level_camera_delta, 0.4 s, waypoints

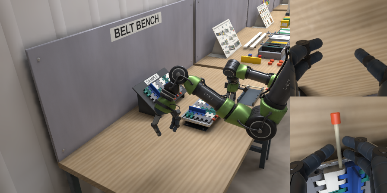R 424 761 1319, -14 97 -21, -56 -25 -79, 12, tips 0 -15 145, 12 14 147, -12 14 146. L 38 619 916, 0 100 1, -87 0 -50, 50, tips 0 34 146, 12 -33 147, -12 -33 147. Base. Camera 1641, -4 45 89, 100 8 0

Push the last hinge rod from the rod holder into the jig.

R561500461500500500507t500496500i500504500m500503500 L500500500500500500499t500500500i500500500m500500500 B500500500
